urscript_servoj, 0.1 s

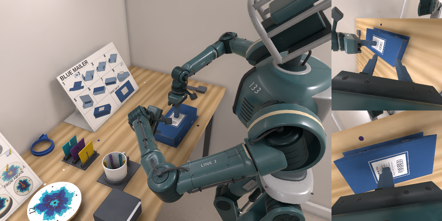R joints 67 63 -88 113 -104 71 -112, 398 -250 63, 3 12 -99, 27 95 13, 0. L joints 64 17 -77 82 100 -60 37, 440 -97 126, -20 -68 -70, 19 68 -71, 50. Torso joints 447. Base. Camera 225 749 869, 18 -77 -61, -98 -22 -1
servoj([1.1631, 1.0914, -1.5272, 1.9749, -1.8224, 1.2387, -1.9628]) # right
rq_move(255) # right
servoj([1.1253, 0.2984, -1.3491, 1.4330, 1.7448, -1.0491, 0.6471]) # left
rq_move(138) # left
set_torso([0.447])
set_base([0.000, 0.000, 0.0000])

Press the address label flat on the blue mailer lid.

servoj([1.1744, 1.0619, -1.5187, 1.9757, -1.8170, 1.2594, -1.9368]) # right
servoj([1.1257, 0.2984, -1.3486, 1.4322, 1.7470, -1.0527, 0.6456]) # left
set_base([0.000, 0.000, 0.0004])
